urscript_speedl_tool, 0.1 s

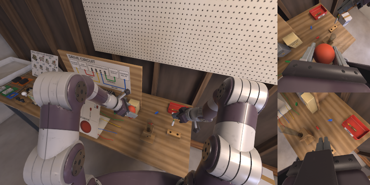R 233 646 447, -39 78 49, 78 0 62, 6. L -34 575 428, 61 76 22, 33 0 -94, 55. Base. Camera 882, 0 70 72, 100 0 0

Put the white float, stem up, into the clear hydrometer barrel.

speedl(in_tool([0.150, -0.036, -0.148, 0.18, -0.04, -0.22]), a=5) # right
rq_move(240) # right
speedl(in_tool([0.000, 0.000, 0.000, 0.00, 0.00, 0.00]), a=5) # left
rq_move(131) # left
set_base([0.000, 0.000, 0.00])
